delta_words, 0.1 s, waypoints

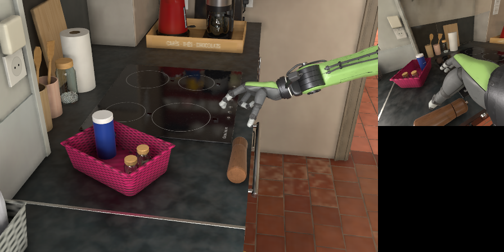R 139 600 1100, -62 68 -39, -65 -17 74, 95, tips 15 -8 124, 23 102 125, 6 102 125, -10 40 66. Camera 764, 0 51 86, 100 0 0

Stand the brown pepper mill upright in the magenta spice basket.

R right 13 down 1 away 19 tipaway 5 ccw 5 tipright 4 close 4t500503501i500497501m500497501r500500501
